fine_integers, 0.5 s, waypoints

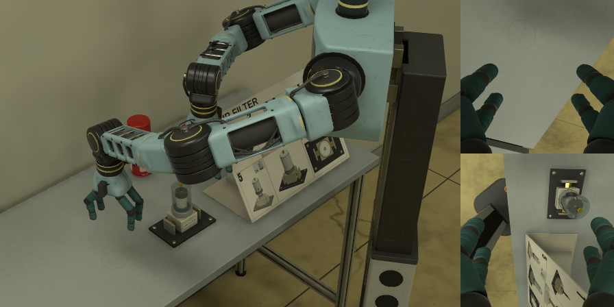R 361 43 1083, 1 0 -100, 84 -54 1, 110, tips 19 -63 131, 19 64 131, -19 63 131, -19 -64 131. L 540 187 1001, -1 0 -100, -98 20 1, 81, tips 19 49 131, 19 -49 131, -19 -49 131, -19 49 131. Base. Camera 48 1472 2161, 14 -80 -59, -98 -18 1
36061,4340,108274,27589,14980,127,11035,1903,-6282,13078,1857,6372,13063,-1857,6316,13138,-1857,-6380,13119,54006,18700,100090,19810,-24315,-46,8118,1873,4864,13099,1857,-4875,13122,-1857,-4874,13123,-1857,4870,13086,0,0,0

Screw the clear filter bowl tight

34912,5062,108946,26911,16245,-49,10994,1899,-6275,13084,1857,6334,13076,-1857,6308,13146,-1857,-6368,13129,54067,18672,100068,19812,-24317,-58,8113,1811,4858,13094,1857,-4916,13116,-1857,-4911,13141,-1857,4924,13077,5,4,-5
